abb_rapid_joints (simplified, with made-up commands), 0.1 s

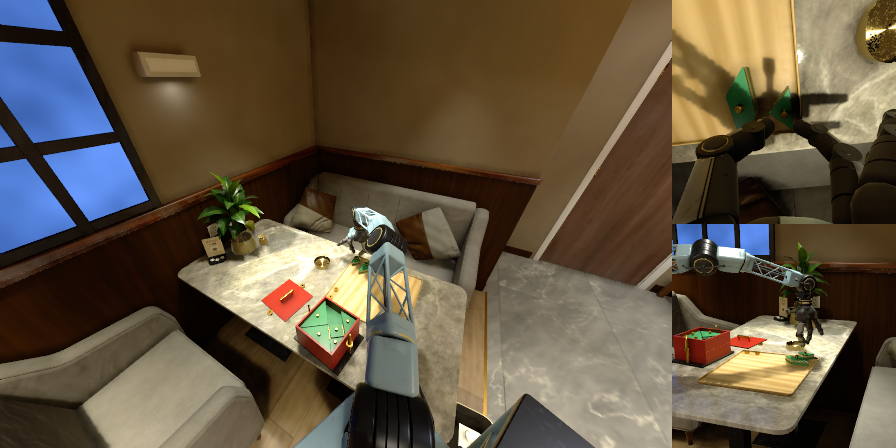R joints 49 82 37 36 -40 70 -40, 789 -588 103, 0 0 -100, 97 23 0, 24, tips 0 -25 175, 30 124 157, 0 23 178, -30 125 157. Torso joints 580. Base. Camera 12 150 1002, 67 -50 -55, -60 -80 0
MoveAbsJ [49.3,81.7,37.3,35.8,-39.5,69.8,-40.3], v10, fine, tool0;
g_MoveTo 24.0;
Set_thumb [0.0,-24.6,175.5];
Set_index [30.3,124.4,157.3];
Set_middle [0.0,22.7,177.6];
Set_ring [-30.3,124.7,156.8];
Set_torso [580.0];
Set_base [0.0,0.0,0.0];

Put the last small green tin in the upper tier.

MoveAbsJ [49.2,82.0,37.2,35.5,-39.5,69.6,-40.4], v20, fine, tool0;
g_MoveTo 23.4;
Set_thumb [0.0,-23.7,175.4];
Set_index [30.3,124.5,157.5];
Set_middle [0.0,21.7,177.6];
Set_ring [-30.3,124.1,156.9];
